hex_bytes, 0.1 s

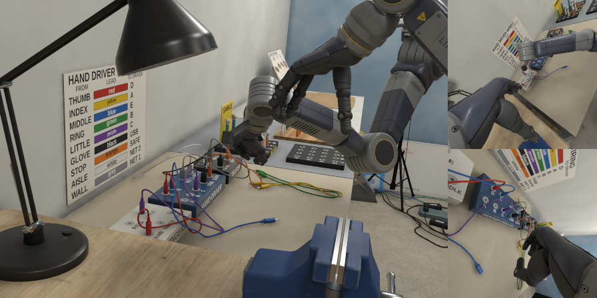R 95 348 1100, 41 85 33, -63 0 78, 9, tips 18 30 107, 18 64 108, 6 44 74, -10 40 66, -21 39 60. L 159 162 762, -5 100 -2, 70 2 -72, 96, tips 15 12 123, 21 -106 124, 4 -106 125, -13 -107 122, -28 -104 102. Base. Camera 500, 2 28 96, 100 -6 0

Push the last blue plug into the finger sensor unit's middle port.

84579D8BF88A70688DE89800800800800800800800800800800800800800800800800800800806804800000800800800800800800800800800800800800800800800800800800
